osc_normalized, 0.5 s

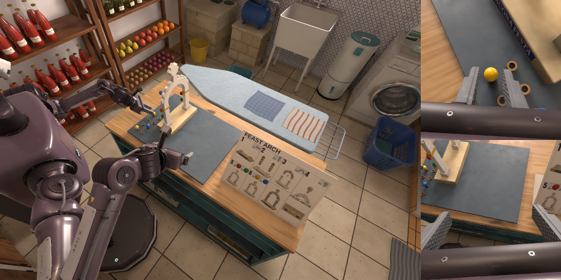R 412 -253 372, 58 41 -71, 57 -82 0, 110. L 523 252 68, 63 -13 -77, -21 -98 0, 31. Base. Camera 253 -610 968, 39 44 -81, 80 -60 6

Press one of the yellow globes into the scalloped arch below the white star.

[0.000, 0.000, 0.000, 0.000, 0.000, 0.000, -1.00, 0.003, -0.003, -0.011, 0.003, 0.004, -0.001, 0.44, 0.000, 0.000, 0.000]
